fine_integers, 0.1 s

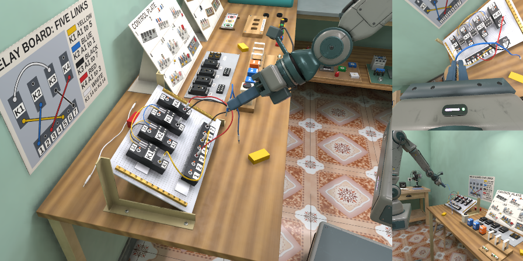R 512 252 276, 72 32 -62, -3 -88 -48, 5. Base. Camera 298 831 708, 36 -68 -64, -88 -47 -1
51206,25208,27604,-24663,3023,-10289,465,0,0,0

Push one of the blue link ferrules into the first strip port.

50076,30691,29852,-23505,372,-12803,0,-1,2,3
